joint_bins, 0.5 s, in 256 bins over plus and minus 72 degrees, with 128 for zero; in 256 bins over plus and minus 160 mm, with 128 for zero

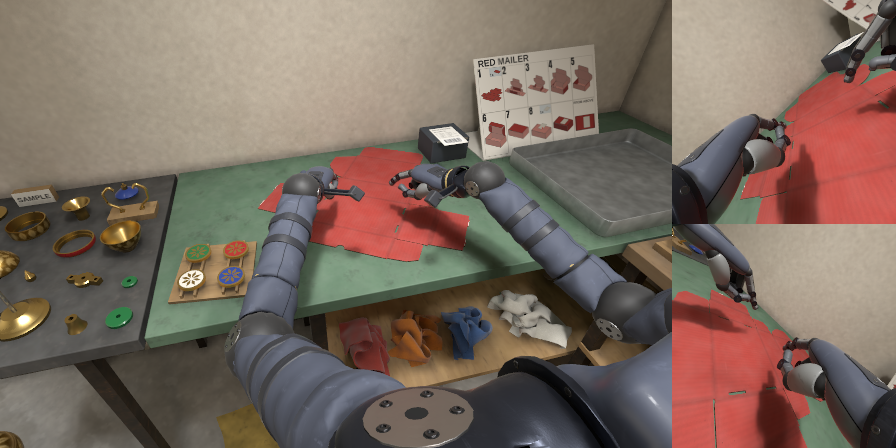R joints 39 2 -25 79 12 -53 7, 717 -36 912, 38 14 -91, 86 31 40, 0, tips 33 78 94, 29 110 121, 5 40 64, -10 38 58, -22 37 55. L joints 52 21 -38 65 40 -40 2, 774 158 913, 38 -14 -91, -86 32 -41, 0, tips 32 -78 94, 28 -106 124, 5 -41 64, -10 -38 59, -22 -37 54. Torso joints 685. Base. Camera 11 282 1444, 77 -14 -62, -22 -98 -4

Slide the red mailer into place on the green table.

135 141 114 113 163 145 110 0 128 128 128 128 128 128 128 128 128 128 128 128 128 128 128 127 121 125 107 135 145 116 0 128 128 128 128 128 128 128 128 128 128 128 128 128 128 128 128 128 128 128
